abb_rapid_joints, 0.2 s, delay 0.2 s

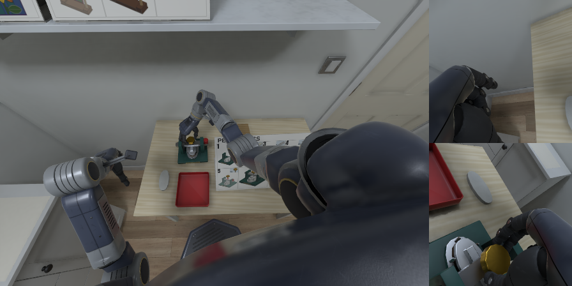R joints 7 47 -11 38 45 -90 -99, 560 -129 125, 0 0 -100, -12 99 0, 33, tips 15 23 124, 24 71 125, 6 71 125, -10 42 56, -22 41 51. L joints -7 13 -2 121 -5 -98 7, 442 156 281, 0 0 -100, -100 0 0, 72, tips 15 12 123, 16 -106 124, 6 -43 74, -10 -40 66, -21 -39 60. Torso joints 759. Base. Head -27 57. Camera 96 -32 788, 49 -25 -84, -46 -89 0
T_ROB_R: MoveAbsJ [7.4,47.1,-11.1,38.3,45.0,-89.9,-99.1], vmax, fine, tool0;
T_ROB_R: g_MoveTo 33.1;
T_ROB_R: Set_thumb [15.2,22.9,124.3];
T_ROB_R: Set_index [23.9,71.1,125.3];
T_ROB_R: Set_middle [5.7,70.9,125.1];
T_ROB_R: Set_ring [-10.5,42.5,56.0];
T_ROB_R: Set_little [-21.9,41.5,50.6];
T_ROB_L: MoveAbsJ [-7.4,13.5,-1.8,121.4,-5.2,-98.2,6.8], vmax, fine, tool0;
T_ROB_L: g_MoveTo 71.8;
T_ROB_L: Set_thumb [15.1,12.3,123.0];
T_ROB_L: Set_index [15.6,-105.5,123.8];
T_ROB_L: Set_middle [6.1,-43.5,74.1];
T_ROB_L: Set_ring [-10.2,-40.0,66.4];
T_ROB_L: Set_little [-21.4,-38.8,59.6];
Set_torso [759.3];
Set_base [0.0,0.0,0.0];
Set_head [-27.1,56.6];

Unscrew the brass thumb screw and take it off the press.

T_ROB_R: MoveAbsJ [8.0,35.9,-7.9,56.1,40.2,-81.8,-76.2], vmax, fine, tool0;
T_ROB_R: g_MoveTo 40.8;
T_ROB_R: Set_thumb [15.9,18.4,124.4];
T_ROB_R: Set_index [24.1,75.7,125.5];
T_ROB_R: Set_middle [5.7,75.0,125.1];
T_ROB_R: Set_ring [-10.7,42.7,55.8];
T_ROB_R: Set_little [-21.5,41.5,50.6];
T_ROB_L: MoveAbsJ [-7.4,13.4,-1.8,121.5,-5.2,-98.2,6.8], vmax, fine, tool0;
T_ROB_L: Set_thumb [15.0,12.0,123.1];
T_ROB_L: Set_index [15.7,-105.7,124.2];
T_ROB_L: Set_middle [6.1,-43.5,74.0];
T_ROB_L: Set_ring [-10.2,-40.2,66.2];
T_ROB_L: Set_little [-21.2,-38.8,59.5];
Set_base [-0.1,0.0,0.0];
